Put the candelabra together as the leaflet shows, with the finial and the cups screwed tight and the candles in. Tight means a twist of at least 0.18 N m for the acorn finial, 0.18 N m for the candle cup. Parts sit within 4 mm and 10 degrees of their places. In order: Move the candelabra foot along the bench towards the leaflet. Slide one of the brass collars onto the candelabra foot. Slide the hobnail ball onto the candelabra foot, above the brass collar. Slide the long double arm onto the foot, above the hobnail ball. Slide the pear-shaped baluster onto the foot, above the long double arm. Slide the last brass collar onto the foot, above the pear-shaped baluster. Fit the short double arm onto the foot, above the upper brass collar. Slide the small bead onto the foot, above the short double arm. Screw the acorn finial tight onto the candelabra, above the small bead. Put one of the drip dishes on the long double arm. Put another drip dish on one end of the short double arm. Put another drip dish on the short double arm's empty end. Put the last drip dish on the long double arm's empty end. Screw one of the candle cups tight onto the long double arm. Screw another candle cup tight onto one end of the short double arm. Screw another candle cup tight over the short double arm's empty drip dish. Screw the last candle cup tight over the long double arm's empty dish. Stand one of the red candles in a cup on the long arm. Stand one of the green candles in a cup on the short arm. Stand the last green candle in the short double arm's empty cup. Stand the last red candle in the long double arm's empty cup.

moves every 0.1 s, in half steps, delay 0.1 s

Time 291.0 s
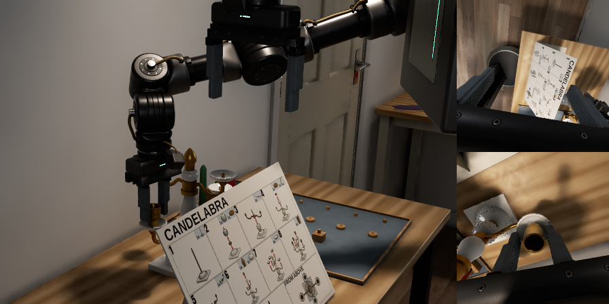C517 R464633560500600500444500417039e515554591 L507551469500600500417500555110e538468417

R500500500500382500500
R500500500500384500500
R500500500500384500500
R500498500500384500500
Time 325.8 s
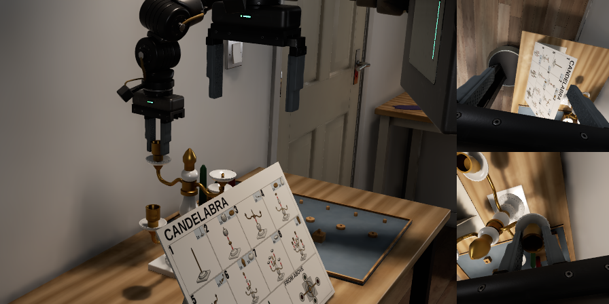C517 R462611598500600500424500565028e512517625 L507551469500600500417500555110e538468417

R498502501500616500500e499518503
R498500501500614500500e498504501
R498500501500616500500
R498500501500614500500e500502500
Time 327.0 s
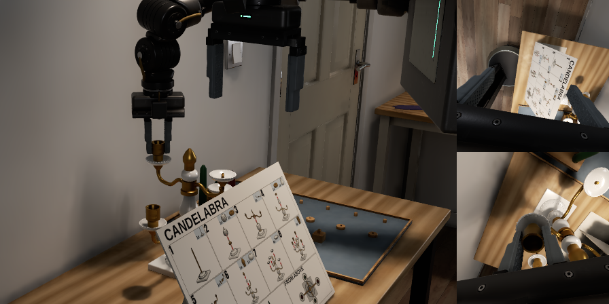C517 R462611598500600500600500508028e512521626 L507551469500600500417500555110e538468417

R498500501500614500500e499498498
R498500501500612500500e497498499
R498500501500614500500e500498500
R498502501500614500500e500500500
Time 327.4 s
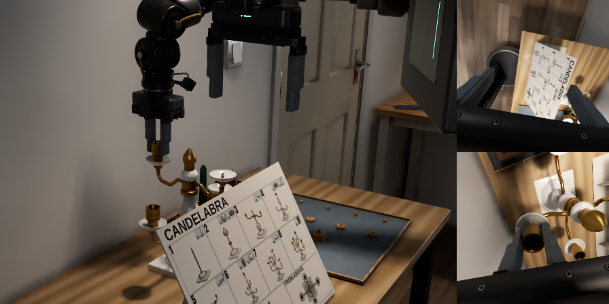C517 R462611598500600500576500435028e512521626 L507551469500600500417500555110e538468417

R498500501500614500500e500500500
R500500500500612500500e498496501
R500500500500612500500
R500500500500606500500e499508503
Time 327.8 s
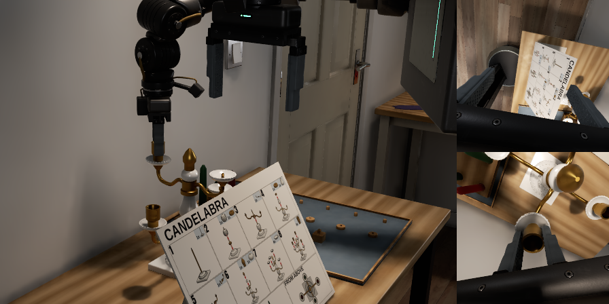C517 R462611598500600500508500400028e512521626 L507551469500600500417500555110e538467417

R498500501500572500500
hold
hold
hold
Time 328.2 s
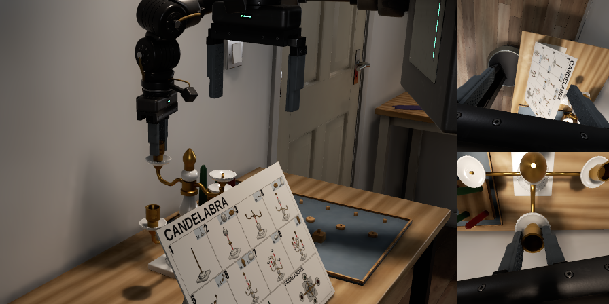C517 R462611598500600500467500406028e512522626 L507551469500600500417500555110e538468417

hold
R498500501500500500515
R498500501500500500511
hold
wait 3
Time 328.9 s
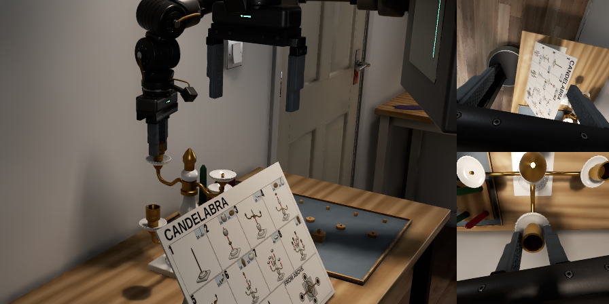C517 R462611598500600500467500406039e512522626 L507551469500600500417500555110e538468417

R502500499500476500500
R502500499500434500500
R502500499500400500500
R500500500500386500500
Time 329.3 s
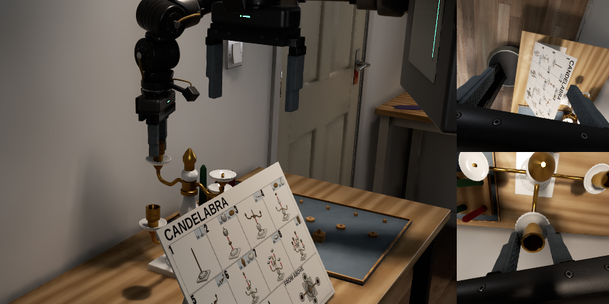C517 R462612598500600500485500401039e512521626 L507551469500600500417500555110e538468417

R503500501500386500500e499474496
R501498502500386500500
R501498502500386500500
R500498500500386500500
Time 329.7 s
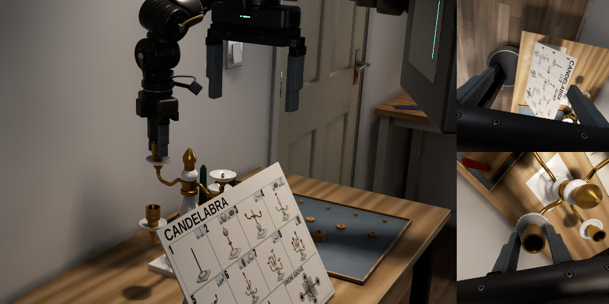C517 R462612598500600500559500419039e511517625 L507551469500600500417500555110e538468417

R502500499500386500500
R500498500500388500500e500492500
R500500500500386500500e500504507
R500500500500388500500
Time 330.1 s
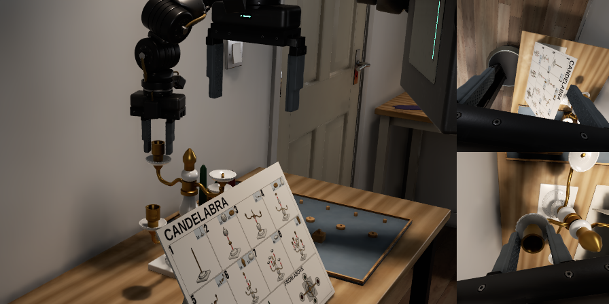C517 R462611598500600500599500485039e511513623 L507551469500600500417500555110e538468417

R501502502500386500500e500500500
R500500500500386500500e500500500
R500500500500388500500e501504504
R500500500500388500500
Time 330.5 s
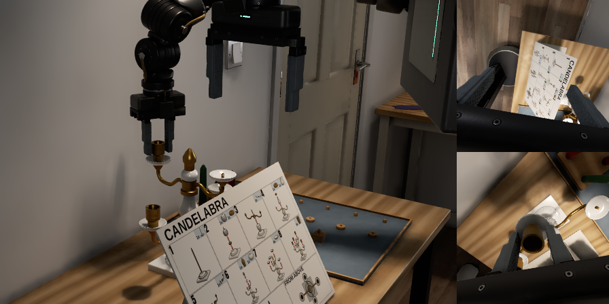C517 R462612598500600500580500559039e511514624 L507551469500600500417501555110e538468417

R501500502500388500500e501500504
R500498500500386500500e501502504
R500498500500384500500
R500500500500386500500e500498500
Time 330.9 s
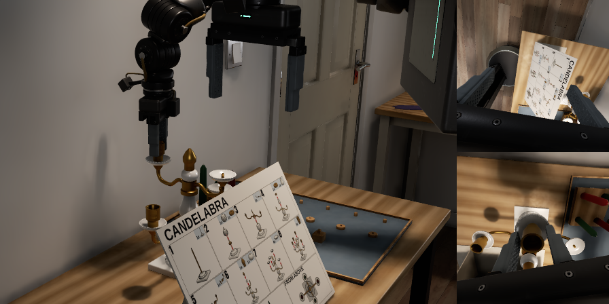C517 R462611598500600500515500599039e511514624 L507551469500600500417500555110e538468417

R502498499500386500500e501502504
R500500500500388500500e501504504
R500500500500386500500e500502500
R500500500500386500500e500498500
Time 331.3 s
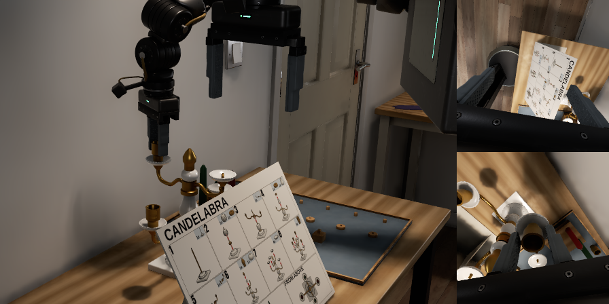C517 R462611598500600500441500581039e511513624 L507551469500600500417500555110e538468417

R500498500500386500500e500498500
R501500502500386500500e500496500
R500498500500386500500e500500500
R500498500500386500500
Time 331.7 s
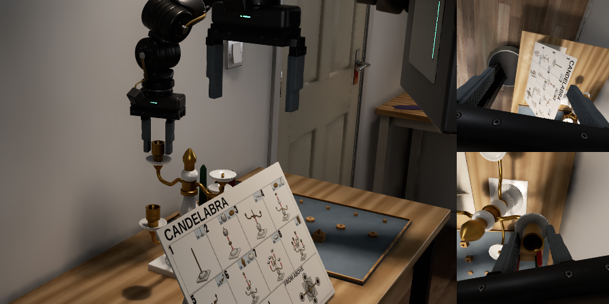C517 R462611598500600500401500515039e511513624 L507551469500600500417500555110e538468417

R500500500500410500500
R500500500500450500500
hold
hold
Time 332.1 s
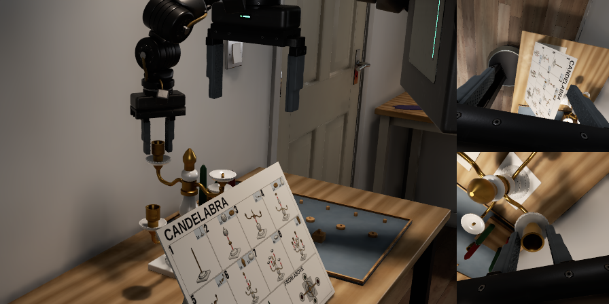C517 R462611598500600500410500456039e511511623 L507551469500600500417501555110e538468417

R500500500500500500479
hold
hold
hold
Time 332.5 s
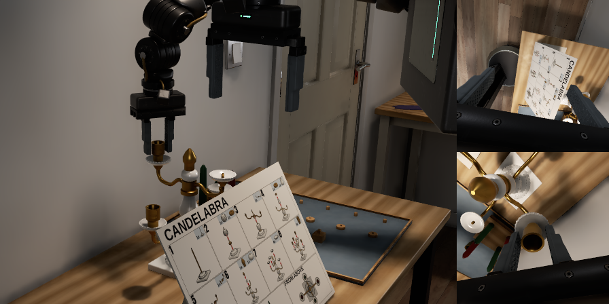C517 R462611598500600500411500455031e511511623 L507551469500600500417500555110e538468417

hold
hold
R500500500500526500500
R500500500500568500500
R500500500500602500500
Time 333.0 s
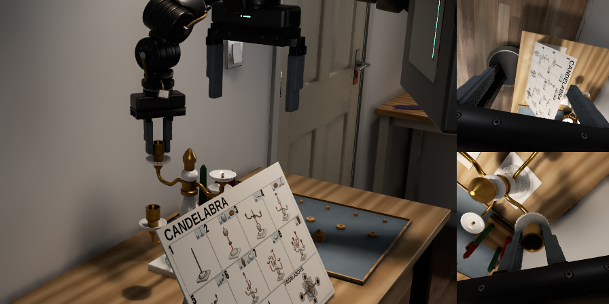C517 R462611598500600500408500460029e511512623 L507551469500600500417500555110e538468417

R500500500500616500500
R500500500500618500500
R500500500500618500500
R500500500500618500500
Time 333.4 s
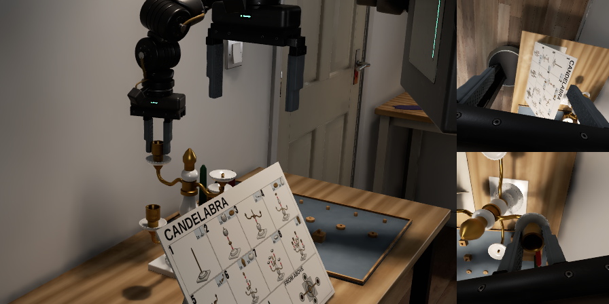C517 R462611598500600500406500533029e511517625 L507551469500600500417500555110e538468417

R500500500500616500500
R500500500500618500500e499512503
R498500501500618500500e497500499
R498500501500618500500e499498498
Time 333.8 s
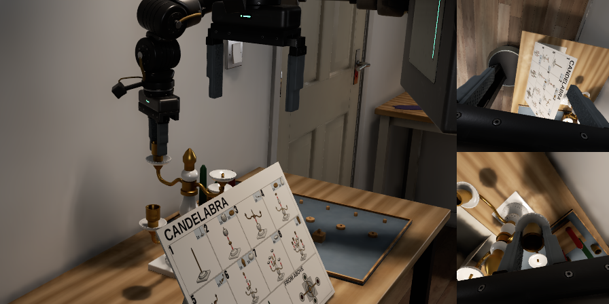C517 R462611598500600500459500591029e512521626 L507551469500600500417500555110e538468417

R500500500500616500500e498500501
R500500500500616500500e498498501
R500500500500618500500e498498501
R500500500500618500500e500498500
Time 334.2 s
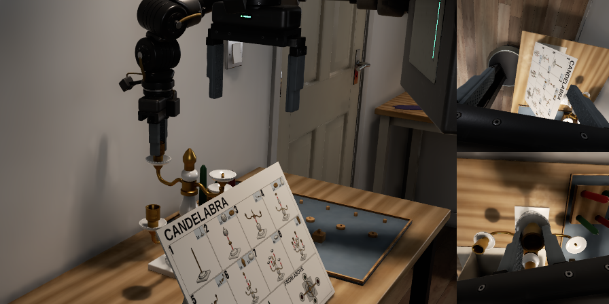C517 R462611598500600500538500593029e512521626 L507551469500600500417500555110e538468417

R501500502500618500500e501498502
R501500502500618500500
R501500502500616500500e499500503
R501500502500616500500e498494501
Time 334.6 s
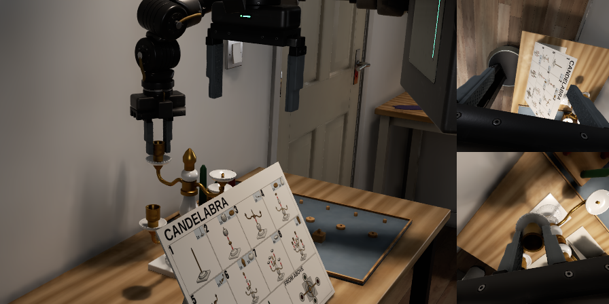C517 R462611598500600500593500536029e512521626 L507551469500600500417500555110e538468417

R501500502500618500500
R501500502500618500500e499502503
R501500502500618500500e503498501
R501500502500618500500e500494500
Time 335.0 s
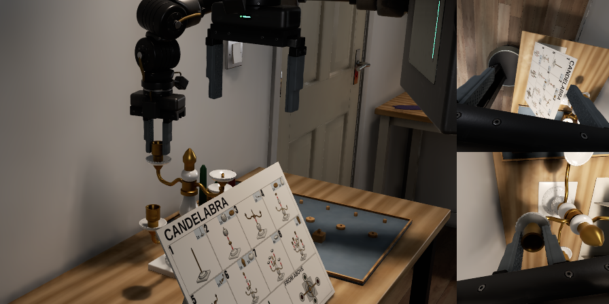C517 R462611598500600500590500457029e512521626 L507551469500600500417500555110e538468417

R501500502500618500500e498498501
R501500502500618500500e498500501
R501500502500618500500e501504502
R501500502500618500500
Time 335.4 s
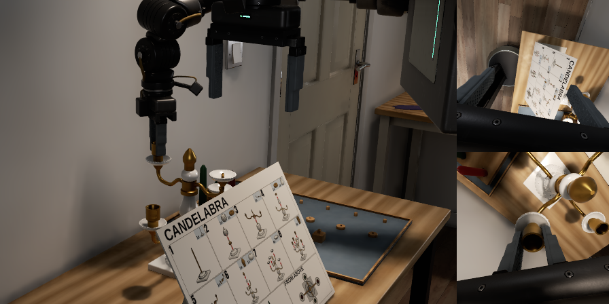C517 R462611598500600500532500405029e512521626 L507551469500600500417501555110e538467417

R503500501500618500500
R503500501500592500500
R503500501500550500500
hold
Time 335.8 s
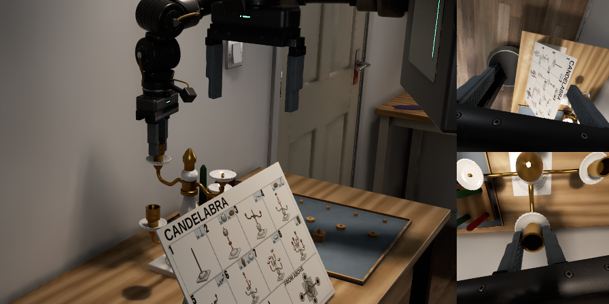C517 R462611598500600500457500410029e512524627 L507551469500600500417501555110e538467417

hold
hold
R503500501500498500515
R503500501500498500510
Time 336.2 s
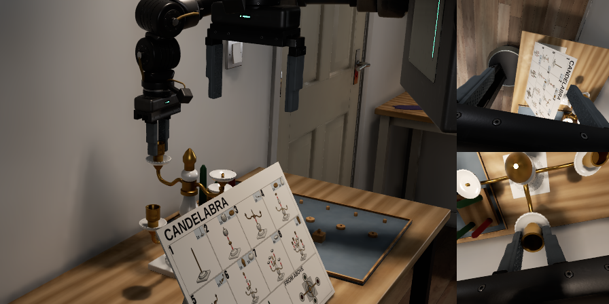C517 R462611598500600500451500413029e512525627 L507551469500600500417500555110e538467417

hold
hold
hold
hold
R500500500500476500500e498488497
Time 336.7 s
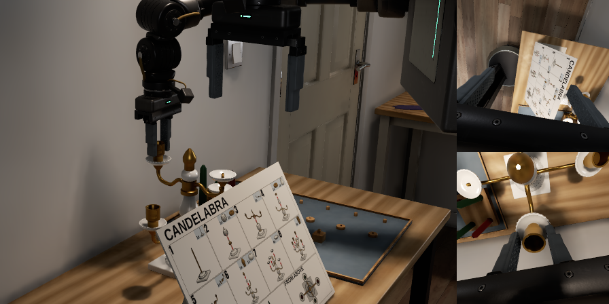C517 R462612598500600500451500413039e512525627 L507551469500600500417500555110e538467417

R500500500500434500500 Le502502499
R499498498500398500500
R502500499500384500500e497476495
R499496498500384500500
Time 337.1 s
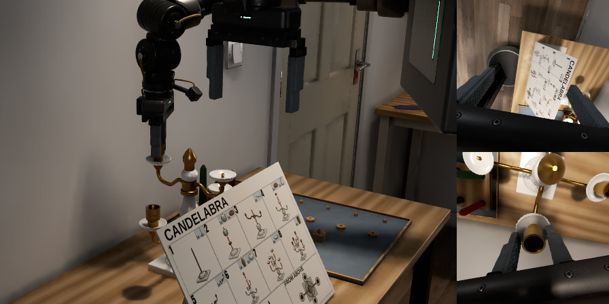C517 R462612598500600500498500400039e512523627 L507551469500600500417500555110e538468417

R500500500500384500500
R500502500500384500500
R500498500500384500500e499470491
R500500500500384500500
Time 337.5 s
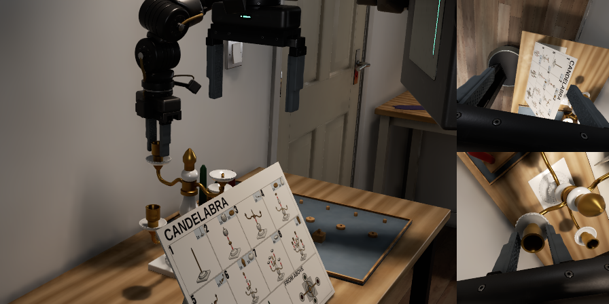C517 R462612598500600500571500429039e511517625 L507551469500600500417501555110e537467417

R501500502500384500500e500482493
R500498500500382500500e500494500
R501498502501382502500e501498502
R500498500500384500500e500498500
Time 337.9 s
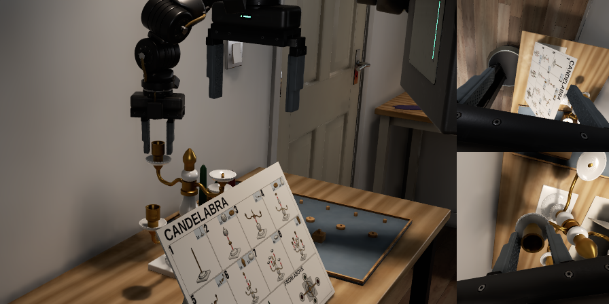C517 R462611598500600500600500502039e511514624 L507551469500600500417500555110e538468417

R501500502500384500500e500502500
R500500500500382500500e499504503
R500500500500384500500e499502503
R500500500500384500500e500500500
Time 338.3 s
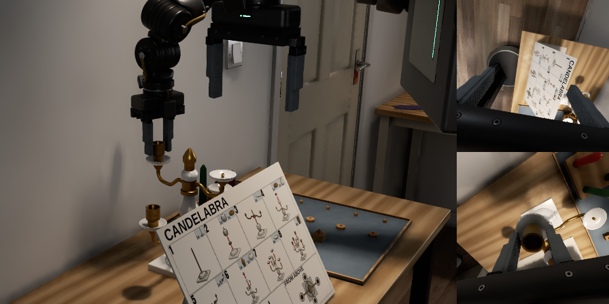C517 R462611598500600500568500574039e511514624 L507551469500600500417501555110e538468417

R500500500500384500500e500500500
R500500500500384500500e500498500
R500500500500382500500e500496500
R500500500500382500500e500498500
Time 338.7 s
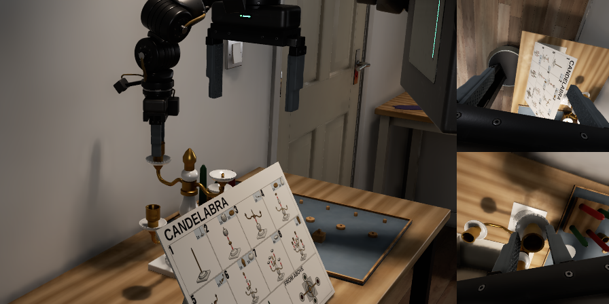C517 R462611598500600500494500600039e511514624 L507551469500600500417500555110e538468417

R500498500500384500500e500502500
R500498500500384500500e500502500
R500500500500384500500e500498500
R500500500500382500500e500498500
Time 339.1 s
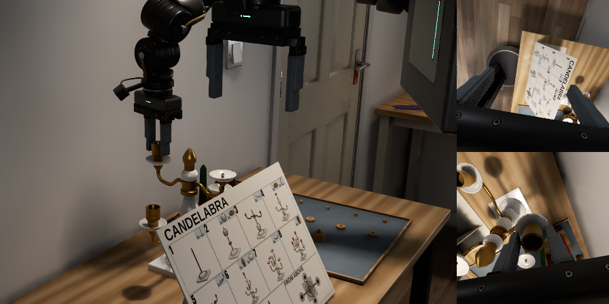C517 R462611598500600500424500564039e511514623 L507551469500600500417500555110e538468417

R500500500500384500500e500504500
R500500500500382500500
R501502502500382500500
R500500500500406500500
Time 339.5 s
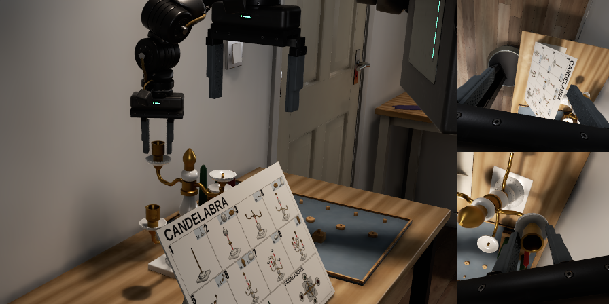C517 R462612598500600500401500490039e511513623 L507551469500600500417500555110e538468417

R502498499500450500500
hold
R500500500
R498500501500500500479
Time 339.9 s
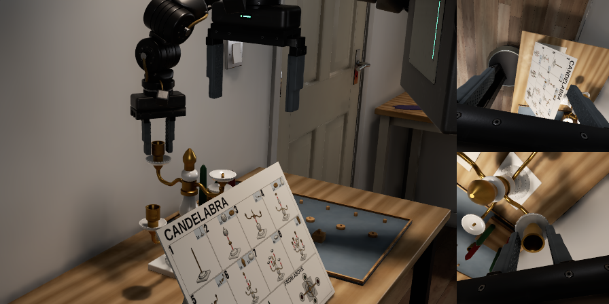C517 R462611598500600500409500458039e511510622 L507551469500600500417500555110e538468417

hold
hold
hold
hold
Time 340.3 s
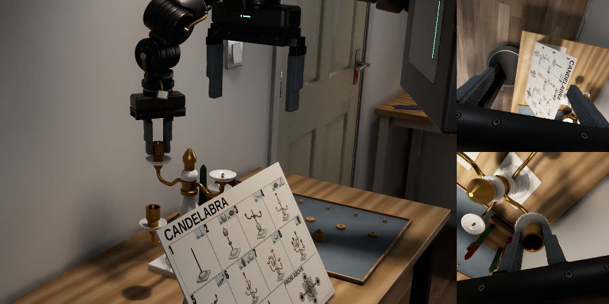C517 R462611598500600500409500458029e511511622 L507551469500600500417500555110e538468417

hold
R500500500500526500500
R500500500500568500500
R500500500498602501500
R502500499498614501500
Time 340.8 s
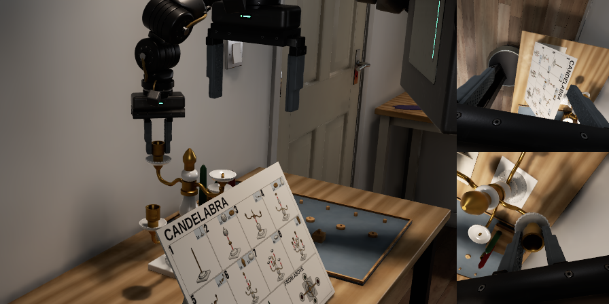C517 R462612598500600500401500487029e511512623 L507551469500600500417500555110e538468417

R502500499500616500500
R502500499500618500500
R500500500498618501500
R500500500500616500500
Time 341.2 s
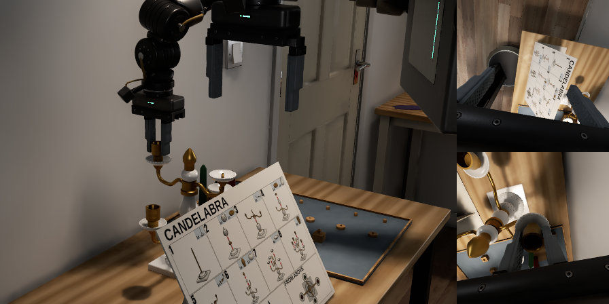C517 R462612598500600500422500562029e511517625 L507551469500600500417500555110e538468417

R500500500500616500500e502518503
R500500500500616500500e497506502
R500500500500618500500e503502501
R498500501500618500500e500500500
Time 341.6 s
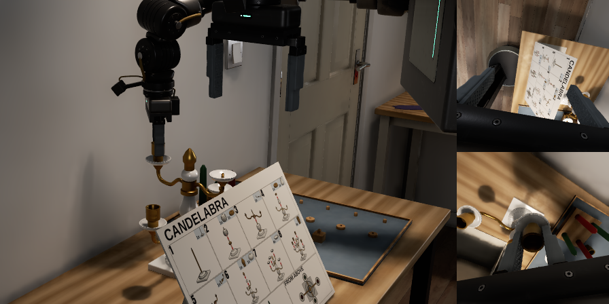C517 R462612598500600500491500600029e512521626 L507551469500600500417500555110e538467417

R498500501500618500500e500500500
R498500501500618500500e500500500
R498500501500618500500e500498500
R498500501500618500500
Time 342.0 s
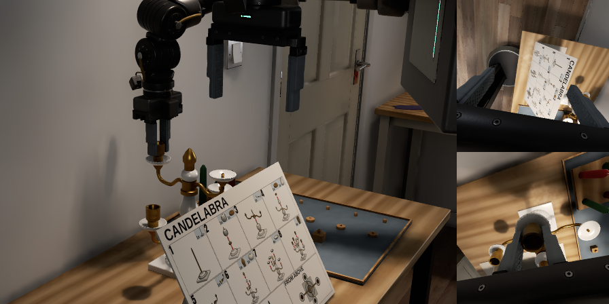C517 R462612598500600500566500575029e512521626 L507551469500600500417500555110e538468417

R499500503500618500500e499500503
R499500503500618500500e498494501
R499500503500616500500
R499500503500618500500e498500501
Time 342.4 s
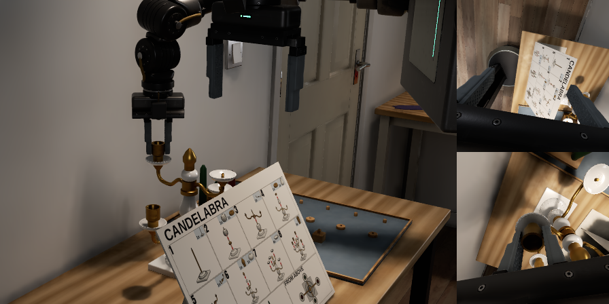C517 R462612598500600500600500504029e512521626 L507551469500600500417500555110e538467417

R499500503500618500500e498498501
R499500503500618500500e500496500
R501500502500618500500e498498501
R501500502500618500500e498498501
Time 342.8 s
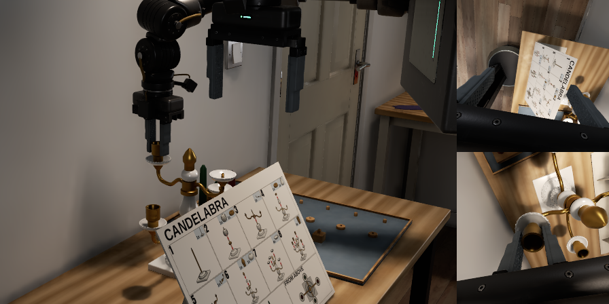C517 R462612598500600500572500430029e512521626 L507551469500600500417500555110e538468417

R501500502500618500500e498502501
R501500502500616500500e498502501
R501500502500616500500
R501500502500618500500e499514503
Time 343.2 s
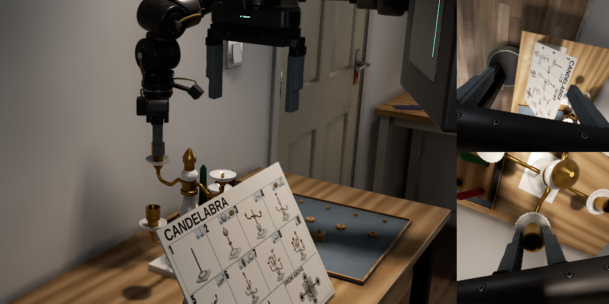C517 R462612598500600500499500400029e512521626 L507551469500600500417500555110e538467417

R503500501500594500500
R503500501500550500500
hold
hold
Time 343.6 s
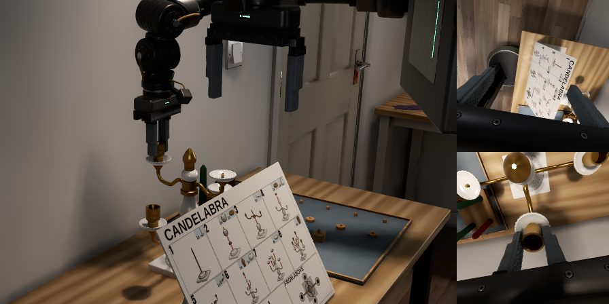C517 R462612598500600500448500414029e512524627 L507551469500600500417500555110e538468417

hold
R502500499500500500514
R502500499500500500510
hold
R500500500
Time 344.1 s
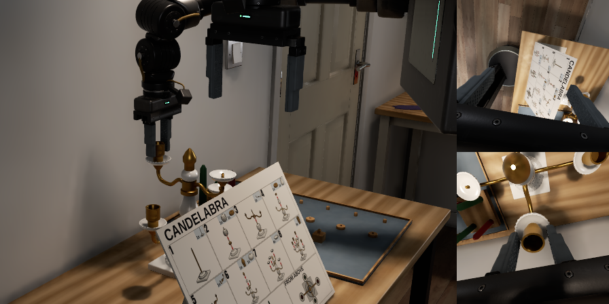C517 R462612598500600500448500415040e512524627 L507551469500600500417500555110e538468417

R500500500500474500500
R500500500500432500500
R500498500500396500500e499476496
R500498500500384500500
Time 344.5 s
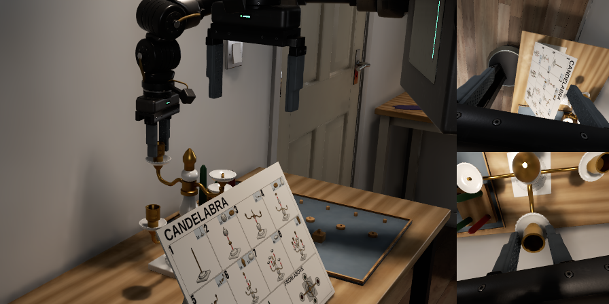C517 R462612598500600500466500406039e512523627 L507551469500600500417500555110e538468417

R500498500500382500500
R502502499500384500500e499472491
R500500500500382500500
R500498500500382500500
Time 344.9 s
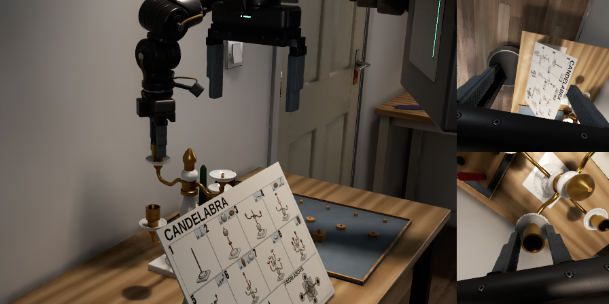C517 R462612598500600500544500410039e511518625 L507551469500600500417501555110e538468417

R500498500500384500500
R501498502500384500500e499490496
R501500502500382500500e500496500
R501500502500382500500e500502500
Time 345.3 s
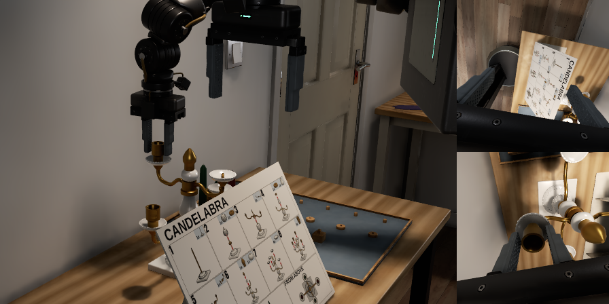C517 R462612598500600500595500470039e511513624 L507551469500600500417500555110e538468417

R501500502500382500500e501504504
R500498500500382500500e500506500
R500500500500384500500
R500500500500382500500e500496500
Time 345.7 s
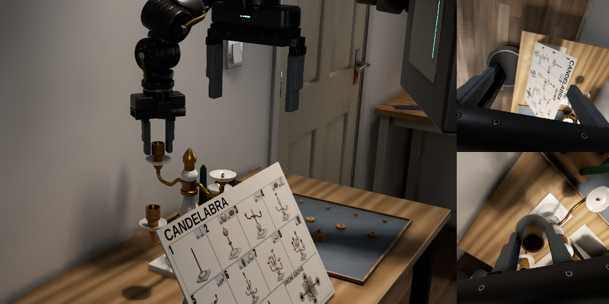C517 R462612598500600500587500549039e511514624 L507551469500600500417501555110e538468417

R500498500501382502500e501502504
R502500499500382500500
R500500500500382500500e500496500
R500500500500384500500e500500500
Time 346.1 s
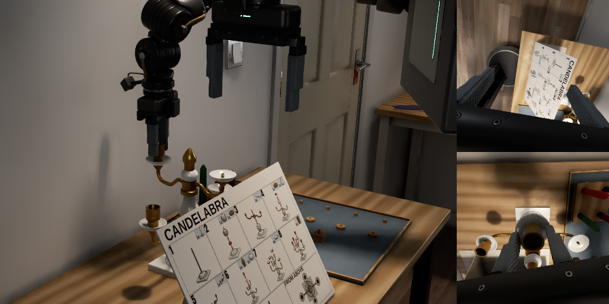C517 R462611598500600500524500597039e511514624 L507551469500600500417500555110e538468417

R500500500500382500500e501504504
R500500500500382500500e500498500
R501502502500382500500e500498500
R500498500500382500500e501500504
